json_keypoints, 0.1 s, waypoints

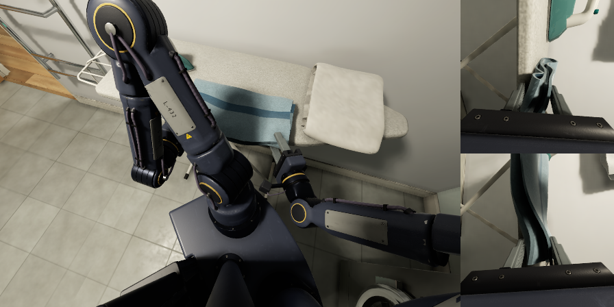R 256 246 903, 26 95 -17, 14 14 98, 44. L 54 453 904, 71 67 -20, 14 14 98, 45. Camera -1 57 1404, 20 39 -90, 89 -46 0
{"right": {"points": [225.4, 132.0, 924.4, 251.8, 241.5, 871.9, 260.7, 250.6, 934.9]}, "left": {"points": [-31.6, 372.1, 928.9, 58.6, 457.3, 936.1, 49.3, 448.0, 872.9]}}

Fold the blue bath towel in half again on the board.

{"right": {"points": [229.3, 135.0, 931.8, 255.4, 244.3, 878.8, 264.5, 253.7, 941.6]}, "left": {"points": [-27.9, 376.3, 935.8, 62.6, 460.7, 941.9, 53.7, 452.1, 881.5]}}
